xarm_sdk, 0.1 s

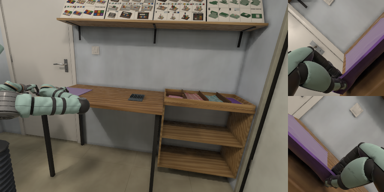R 660 -129 833, 60 0 -80, 80 -1 60, 1, tips 11 29 106, 14 44 106, 4 41 106. L 658 109 833, 60 -1 -80, -80 1 -60, 0, tips 12 -31 106, 15 -43 105, 2 -40 106. Base. Camera -297 -851 1158, 96 12 -27, 14 -99 6
right.set_servo_cartesian([659.6, -128.9, 833.5, 143.0, -0.1, 89.6])
right.set_gripper_position(6)
right.move_thumb(11.2, 29.3, 106.0)
right.move_index(14.2, 43.5, 105.6)
right.move_middle(3.7, 41.4, 105.8)
left.set_servo_cartesian([658.2, 108.6, 833.3, -142.8, 0.0, -90.8])
left.set_gripper_position(0)
left.move_thumb(11.7, -31.2, 105.7)
left.move_index(15.4, -42.6, 105.5)
left.move_middle(2.4, -39.9, 105.9)
base.move(0.0, 0.0, 0.0)

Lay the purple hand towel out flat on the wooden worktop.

right.set_servo_cartesian([653.8, -128.2, 825.8, 142.3, 0.0, 89.5])
right.set_gripper_position(0)
right.move_thumb(14.6, 50.1, 99.1)
right.move_index(15.9, 30.3, 101.0)
right.move_middle(4.1, 35.4, 102.6)
left.set_servo_cartesian([652.5, 108.5, 826.7, -141.9, 0.1, -90.3])
left.move_thumb(13.8, -50.5, 99.3)
left.move_index(16.4, -29.2, 100.4)
left.move_middle(3.7, -33.6, 102.8)
base.move(0.2, 0.0, 0.0)
